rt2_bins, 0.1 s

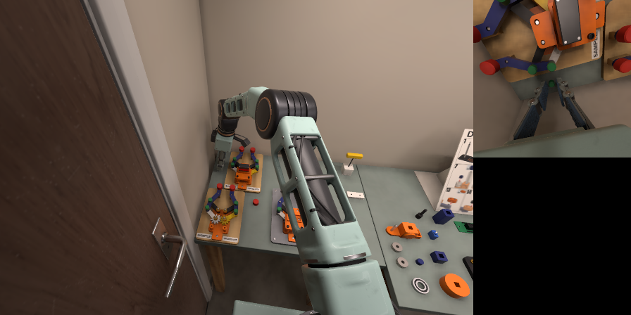R 621 302 825, 0 15 -99, -100 0 0, 23. Base. Camera -1 146 1537, 68 10 -73, 14 -99 0

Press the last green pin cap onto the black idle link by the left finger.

0 128 128 128 128 128 128 213 128 128 128
